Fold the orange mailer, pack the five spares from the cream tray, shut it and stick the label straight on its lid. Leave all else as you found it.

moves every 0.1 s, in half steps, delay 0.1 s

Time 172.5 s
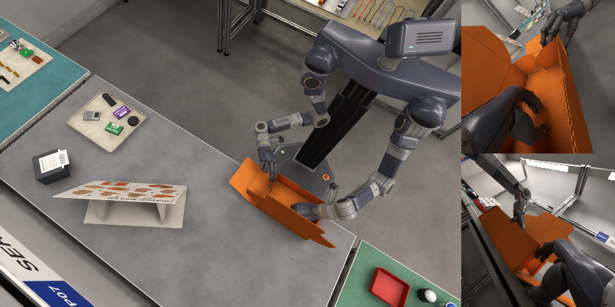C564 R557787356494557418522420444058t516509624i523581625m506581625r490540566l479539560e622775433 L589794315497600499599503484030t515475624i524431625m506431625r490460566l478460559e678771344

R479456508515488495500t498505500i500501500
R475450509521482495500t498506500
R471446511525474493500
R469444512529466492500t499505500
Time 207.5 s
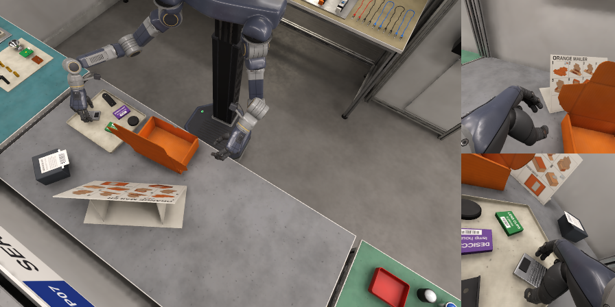C564 R336793439500600499505500400068t515505624i524588626m506588626r490540566l479539560e385755518 L495747370429571502503500600035t515478625i523428626m506428625r490460566l478461560e545773442

hold
hold
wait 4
Rt500508500i500493500m500492500
Rt500513500i500489500m500488500
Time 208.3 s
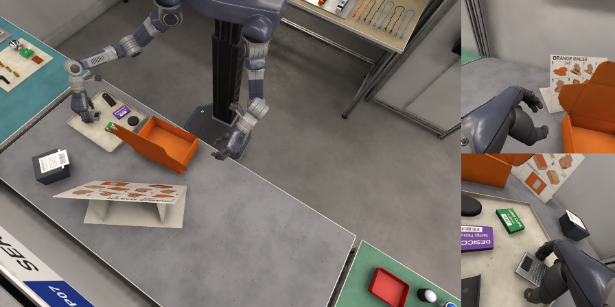C564 R336794439499600499505499400068t515505624i524588626m506588626r490540566l479539560e385755518 L495747370429571502503500600035t515478625i523428626m506428625r490460566l478461560e545773442

Ri500489500m500489500
Rt501503500i500499500m500498499
Rt501509499i499498499m500497498r500500498l500500498
Rt501517498i499494499m500493498r500500497
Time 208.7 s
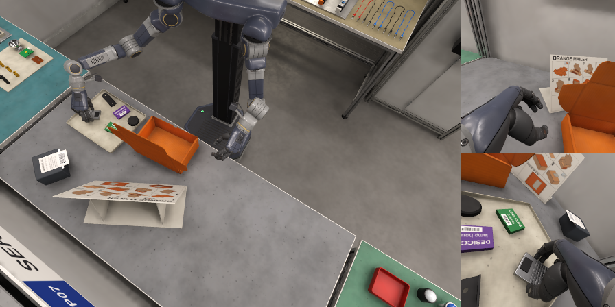C564 R336794439499600499505499400052t515513624i524580626m506580625r490540566l479539560e385755518 L495747370429571502503500600035t515478625i523428626m506428625r490460566l478461560e545773442

R501492501t501520497i499491499m500491498l501500497
R501480501t501520497i499489499m500489498r500500497l501501497
R501460501m500488498r500500497
R503436503t501520496l501501498
